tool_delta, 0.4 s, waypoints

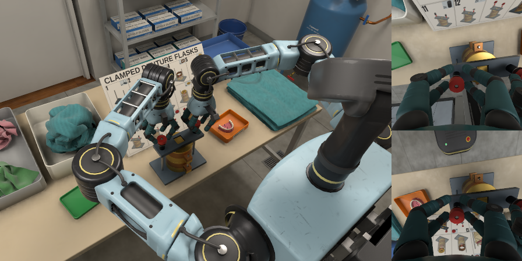R 58 715 670, 0 100 0, -88 0 -48, 13, tips 19 -17 129, 19 12 128, -19 21 130, -19 -22 131. L -67 715 628, 0 100 0, 89 0 45, 13, tips 19 17 129, 19 -12 128, -19 -21 130, -19 21 130. Base. Camera 900, 5 74 67, 100 -7 0

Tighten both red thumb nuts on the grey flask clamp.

R489483500500499381527t500489501i500516503m500507500r500493500 L490484500499500381527t500512502i500485503m500493501r500507501 B500500500
